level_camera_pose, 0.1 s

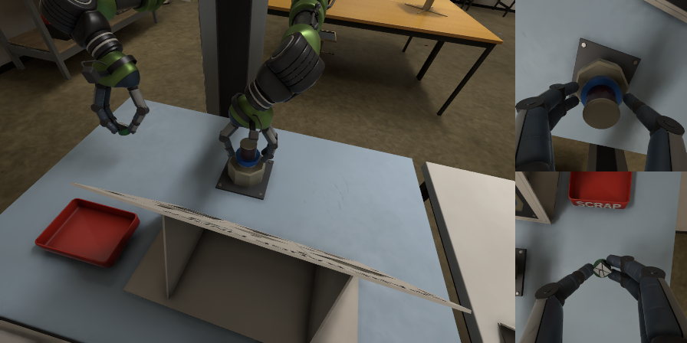R -271 374 444, -2 92 -39, -100 0 6, 17, tips 0 -18 145, 12 16 146, -12 16 146. L 14 414 423, 0 100 0, -100 0 2, 63, tips 0 41 146, 12 -39 147, -12 -39 146. Base. Camera 1316, 7 75 66, 100 -9 0
R432594361498592461400500506017t500500500i500500500m500500500 L503603356500600500400500502063t500500500i500500500m500500500 B500500500

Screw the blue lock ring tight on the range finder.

R432594361498592461400500506002t500510497i500491497m500491497 L503605356500600500404500472063i500499500
